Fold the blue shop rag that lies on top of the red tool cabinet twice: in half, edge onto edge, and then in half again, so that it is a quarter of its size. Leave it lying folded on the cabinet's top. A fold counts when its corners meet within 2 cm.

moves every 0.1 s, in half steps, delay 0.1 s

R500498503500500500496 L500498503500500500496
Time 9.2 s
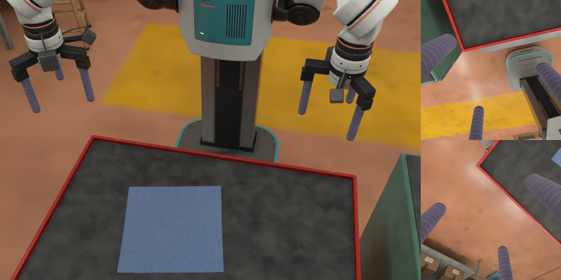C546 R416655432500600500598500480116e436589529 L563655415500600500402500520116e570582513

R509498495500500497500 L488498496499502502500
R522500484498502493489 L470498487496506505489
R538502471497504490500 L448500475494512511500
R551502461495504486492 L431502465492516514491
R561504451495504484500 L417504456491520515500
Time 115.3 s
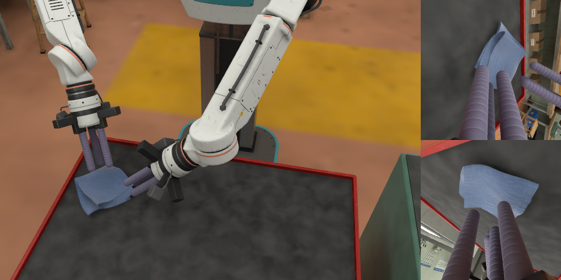C546 R435690408519583447474556578030e394586522 L454691397427568506432427505014e547604470

R499498456530502508503 L522494501500500497500
R499500459528502506500
R500502464524502506500
R499504469521502506500
R499506472518502506500
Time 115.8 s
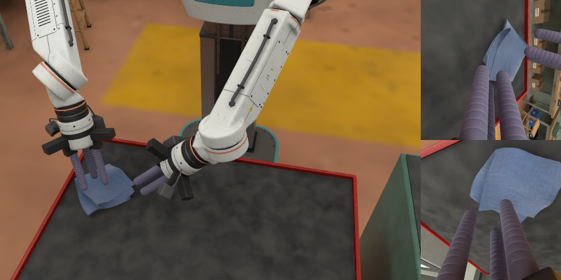C546 R434689396514594470474532591036e406596507 L459690396428569505431428505014e549601470

R500506480514502505500
R501504488510500503500
R502500497
hold
hold
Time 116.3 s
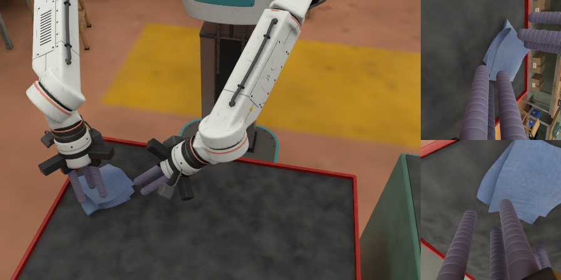C546 R434691390511598483473520594036e417605498 L459690396428569505431428505014e549601470

hold
R500498503
R499498502 L502500501
R498498503 L500500503
hold
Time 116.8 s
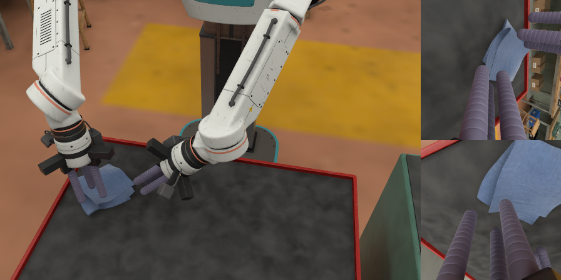C546 R434691390511598482473520594036e417605498 L459690396428569505431428505014e549602470

hold
R502496504
hold
R504502505502500507500 L502498501
R507512508507502518503
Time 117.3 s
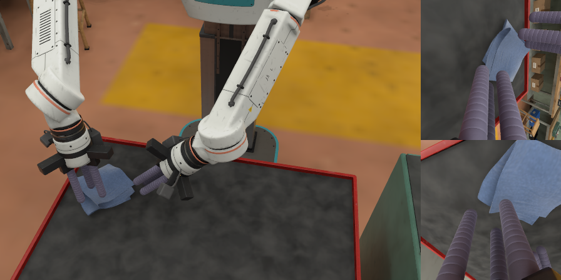C546 R433691390510598482473520594036e416605498 L458690396428569505431428505014e548602470

R510516507510502523503
R510516507512500527503
R508520509511500519500
R507524508510500503500
R500522507506500495500
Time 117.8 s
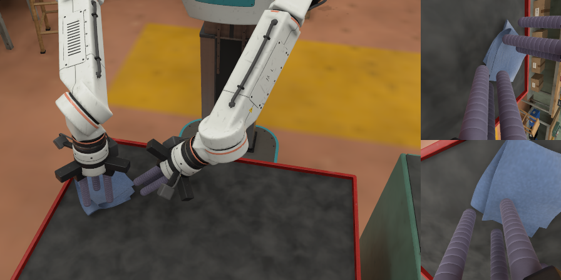C546 R435696391493599492472505596039e428608493 L459690396428569505431428505014e548602470

R500518507502500497491
R499508504
R500500503499500502485
R498496499
R497498498497500500491
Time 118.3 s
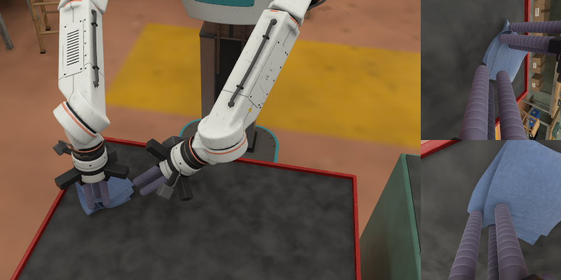C546 R435700391494600494472504596022e430613492 L458690396428569505431428505014e548602470

R494500498496500502500
R494498498496500505493
R494498498498500503493
R494502498498500503495
R496504499496500502495
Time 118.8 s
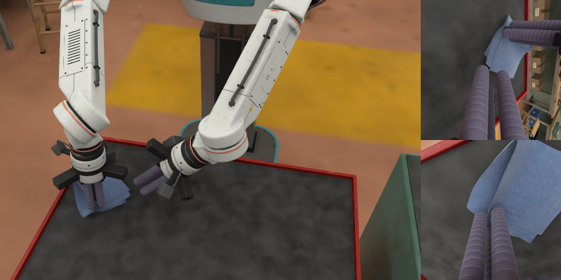C546 R433699390492599492472506596009e430614491 L459690396428569505431428505014e548602470

R498504503497500500495 L500498503
hold
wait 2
R500500503
R500496503
R498494503
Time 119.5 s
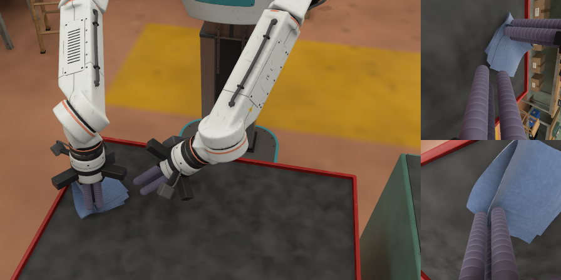C546 R433699389492599491472507596009e430613492 L459690396428569505431428505014e548602470

R496490502
R496492499
R496494499
hold
R499496502
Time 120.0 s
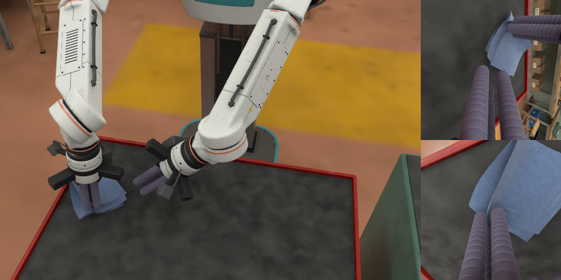C546 R432698388492599491472507596009e431614491 L458690396428569505431428505014e548602470

hold
hold
hold
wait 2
R500496507
hold
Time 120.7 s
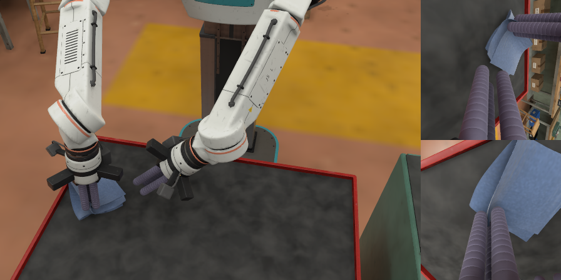C546 R431698388492599491472507596009e431614491 L459690396428569505431428505014e548602470

hold
hold
R502494507
R501488506
R500484503
R500486503
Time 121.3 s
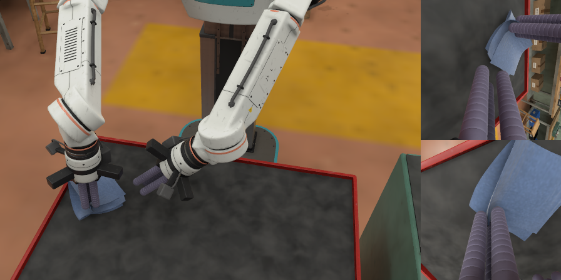C546 R431697388492599491472507596009e430613492 L458690396428569505431428505014e548602470

R498490503
R498492503
hold
hold
hold
L497498500500496500500
